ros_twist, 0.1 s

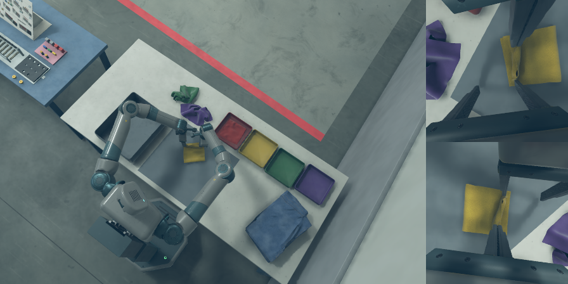R 667 8 841, -11 8 -99, 78 62 -4, 2. L 645 134 827, 7 -1 -100, -78 -62 -5, 100. Base. Camera 41 -405 2976, 31 16 -94, 57 -82 5

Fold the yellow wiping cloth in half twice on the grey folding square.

right_twist: {linear: {x: -0.002, y: -0.024, z: 0.051}, angular: {x: 0.14, y: 0.07, z: -0.09}}
right_gripper: {position: 0.002}
left_twist: {linear: {x: 0.000, y: 0.000, z: 0.000}, angular: {x: 0.00, y: 0.00, z: 0.00}}
left_gripper: {position: 0.100}
cmd_vel: {linear: {x: 0.000, y: 0.000}, angular: {z: 0.00}}
